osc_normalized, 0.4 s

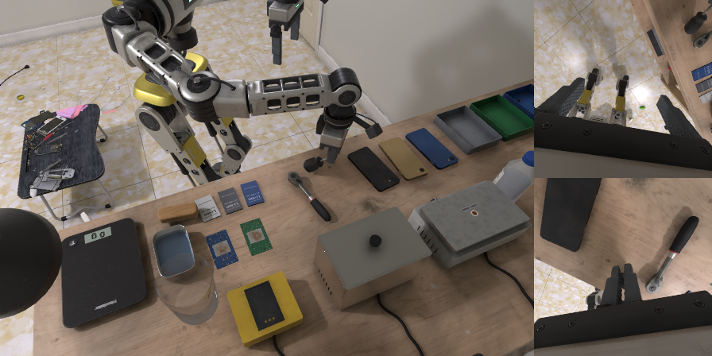R 590 -226 81, 1 0 -100, 1 -100 0, 6. L 400 -58 246, 0 0 -100, 0 -100 0, 110. Camera 685 -815 732, -26 56 -78, 92 39 -3

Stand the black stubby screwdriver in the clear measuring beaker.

[-0.169, -0.001, 0.259, 0.000, 0.000, 0.000, 0.87, 0.000, 0.000, 0.000, 0.000, 0.000, 0.000, -1.00]
